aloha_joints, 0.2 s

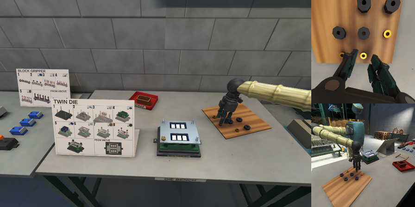R joints 107 62 62 100 -84 -76 -52, 736 -429 68, 0 0 -100, -100 5 0, 39. Torso joints 638. Base. Camera 137 -2 659, 79 -1 -62, -1 -100 0
[1.871, 1.090, 1.085, 1.749, -1.473, -1.332, -0.909, 0.35, 0.638, 0.000, 0.000, 0.000]

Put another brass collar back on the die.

[1.867, 1.088, 1.081, 1.747, -1.475, -1.325, -0.909, 0.35, 0.638, 0.000, 0.000, 0.000]
